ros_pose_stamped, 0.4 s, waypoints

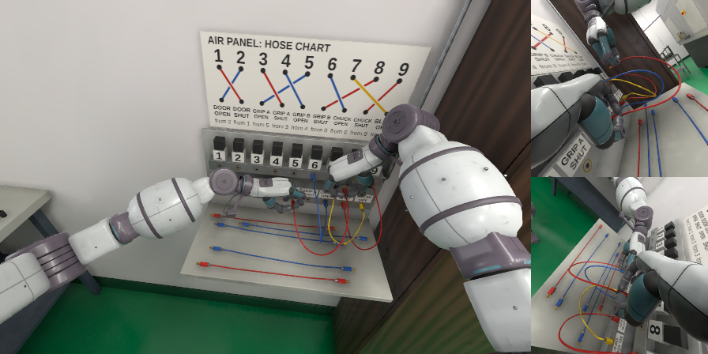R 843 -77 241, 25 -12 -96, -27 95 -18, 0, tips 24 45 133, 28 72 136, 9 55 79. L 827 64 130, 39 -46 -80, -42 68 -60, 0, tips 25 -45 133, 28 -72 136, 9 -56 79. Base. Camera 276 -102 708, 70 35 -63, 48 -88 4
right_pose: {position: {x: 0.8431, y: -0.0766, z: 0.2405}, orientation: {x: -0.144, y: 0.980, z: -0.076, w: 0.115}}
right_gripper: {position: 0.0000}
right_thumb: {thumb_x: 0.0244, thumb_y: 0.0449, thumb_z: 0.1326}
right_index: {index_x: 0.0280, index_y: 0.0715, index_z: 0.1356}
right_middle: {middle_x: 0.0086, middle_y: 0.0554, middle_z: 0.0793}
left_pose: {position: {x: 0.8273, y: 0.0639, z: 0.1305}, orientation: {x: -0.271, y: 0.908, z: -0.293, w: 0.128}}
left_gripper: {position: 0.0000}
left_thumb: {thumb_x: 0.0248, thumb_y: -0.0448, thumb_z: 0.1329}
left_index: {index_x: 0.0278, index_y: -0.0718, index_z: 0.1357}
left_middle: {middle_x: 0.0088, middle_y: -0.0555, middle_z: 0.0790}
base: {forward: 0.0000, left: 0.0000, turn_left: 0.000}

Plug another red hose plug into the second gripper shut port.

right_pose: {position: {x: 0.8456, y: -0.0760, z: 0.2413}, orientation: {x: -0.143, y: 0.980, z: -0.077, w: 0.117}}
right_thumb: {thumb_x: 0.0254, thumb_y: 0.0525, thumb_z: 0.1289}
right_index: {index_x: 0.0291, index_y: 0.0637, index_z: 0.1314}
right_middle: {middle_x: 0.0086, middle_y: 0.0554, middle_z: 0.0792}
left_pose: {position: {x: 0.8678, y: 0.0303, z: 0.1077}, orientation: {x: -0.267, y: 0.910, z: -0.295, w: 0.117}}
left_gripper: {position: 0.0006}
left_thumb: {thumb_x: 0.0256, thumb_y: -0.0521, thumb_z: 0.1298}
left_index: {index_x: 0.0286, index_y: -0.0642, index_z: 0.1314}
left_middle: {middle_x: 0.0088, middle_y: -0.0556, middle_z: 0.0796}
